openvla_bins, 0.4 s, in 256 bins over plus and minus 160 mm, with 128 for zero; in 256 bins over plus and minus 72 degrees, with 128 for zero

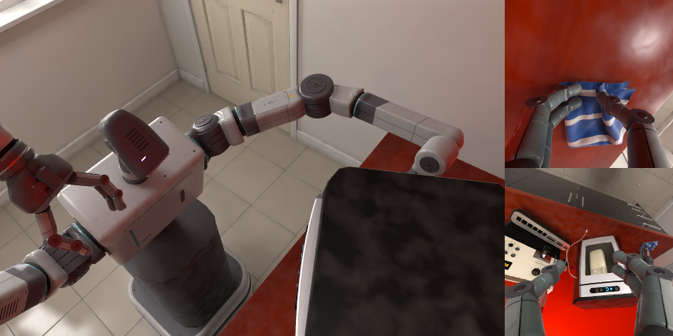R -253 94 603, 55 65 53, 36 -76 55, 69, tips 0 -44 146, 12 43 146, -12 43 147. L 422 107 1063, -7 57 82, -95 -28 12, 21, tips 0 20 145, 12 -18 146, -12 -18 146. Camera 1868, -9 -62 -78

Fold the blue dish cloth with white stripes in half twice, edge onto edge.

128 128 128 128 128 128 141 128 128 128 128 128 128 128 128 128 124 128 130 126 132 124 74 128 135 128 128 121 127 128 119 127
